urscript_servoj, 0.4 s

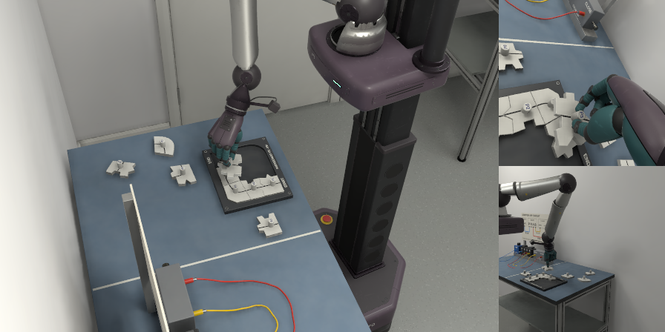R joints 59 79 29 120 -24 -21 -65, 388 -42 104, 0 0 -100, 83 55 0, 1, tips 15 37 124, 20 62 124, 6 43 75, -10 40 66, -22 39 59. Torso joints 970. Camera 854 1058 1378, -29 -61 -74, -90 43 0
servoj([1.0376, 1.3718, 0.5112, 2.0981, -0.4155, -0.3659, -1.1329])
rq_move(252)
set_thumb([0.015, 0.037, 0.124])
set_index([0.020, 0.062, 0.124])
set_middle([0.006, 0.043, 0.075])
set_ring([-0.010, 0.040, 0.066])
set_little([-0.022, 0.039, 0.059])
set_torso([0.970])

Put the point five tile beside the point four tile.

servoj([1.2233, 1.5284, 0.5091, 1.9956, -0.7594, -0.0912, -1.2768])
rq_move(254)
set_thumb([0.015, 0.041, 0.123])
set_index([0.020, 0.058, 0.123])
set_little([-0.021, 0.039, 0.059])
